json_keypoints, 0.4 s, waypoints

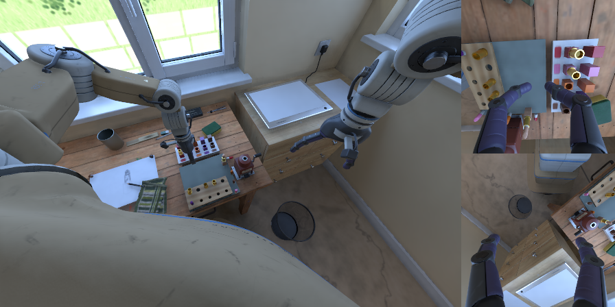R 390 -124 298, 0 0 -100, 0 100 0, 126, tips 0 -74 146, 0 74 147. L 344 316 96, 1 0 -100, 73 68 1, 21, tips 0 19 146, 0 -19 146. Base. Camera 83 28 674, 50 20 -84, 37 -93 0
{"right": {"points": [390.6, -123.3, 417.7, 390.3, -196.6, 297.9, 390.3, -50.5, 297.5], "thumb": [0.0, -74.4, 146.1], "index": [0.0, 73.6, 146.7]}, "left": {"points": [342.9, 315.7, 216.3, 358.8, 330.1, 96.4, 328.6, 301.8, 96.1], "thumb": [0.0, 19.3, 145.8], "index": [0.0, -18.7, 146.4]}, "base": [0.0, 0.0, 0.000]}

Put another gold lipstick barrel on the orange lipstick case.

{"right": {"points": [390.4, -123.5, 417.7, 390.2, -196.6, 297.8, 390.2, -50.5, 297.7]}, "left": {"points": [271.1, 225.2, 209.7, 286.6, 239.2, 89.8, 256.3, 210.9, 89.7], "index": [0.0, -18.1, 146.3]}}
